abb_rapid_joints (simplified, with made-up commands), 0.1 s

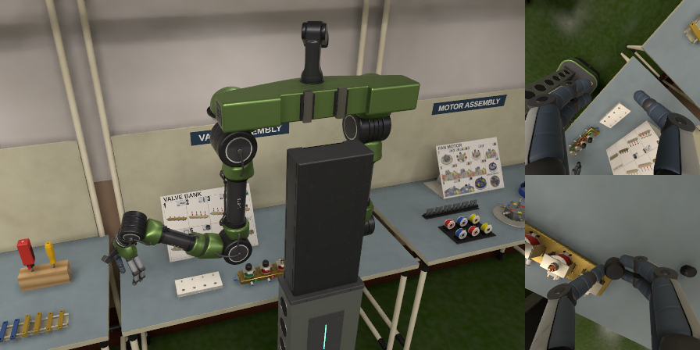R joints -3 -8 94 38 -101 54, 397 -124 927, 15 11 -98, 61 -79 1, 18, tips 0 -17 145, 12 18 147, -12 17 146. L joints 93 -4 127 33 -97 134, 123 581 1137, 0 0 -100, 82 57 0, 60, tips 0 39 145, 12 -38 146, -12 -38 147. Torso joints 843. Base. Camera -1059 483 2111, 84 -26 -48, -30 -95 0
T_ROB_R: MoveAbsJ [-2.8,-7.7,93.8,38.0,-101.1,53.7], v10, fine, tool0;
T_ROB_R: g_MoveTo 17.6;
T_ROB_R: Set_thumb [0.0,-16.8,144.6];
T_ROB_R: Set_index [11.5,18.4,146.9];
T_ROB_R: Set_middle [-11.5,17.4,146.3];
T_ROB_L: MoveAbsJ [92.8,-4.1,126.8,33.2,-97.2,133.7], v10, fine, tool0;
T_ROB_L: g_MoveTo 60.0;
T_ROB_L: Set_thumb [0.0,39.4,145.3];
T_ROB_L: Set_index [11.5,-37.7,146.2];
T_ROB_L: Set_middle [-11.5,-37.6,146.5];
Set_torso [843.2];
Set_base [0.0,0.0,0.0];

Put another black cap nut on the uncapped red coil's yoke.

T_ROB_R: MoveAbsJ [-11.5,-11.4,96.7,37.3,-104.8,45.4], v400, fine, tool0;
T_ROB_R: g_MoveTo 3.1;
T_ROB_R: Set_thumb [0.0,2.7,136.3];
T_ROB_R: Set_index [11.5,0.3,139.9];
T_ROB_R: Set_middle [-11.5,2.0,140.4];
T_ROB_L: g_MoveTo 60.3;
T_ROB_L: Set_index [11.5,-37.1,146.2];
T_ROB_L: Set_middle [-11.5,-37.9,146.6];
Set_base [0.1,-0.1,0.0];
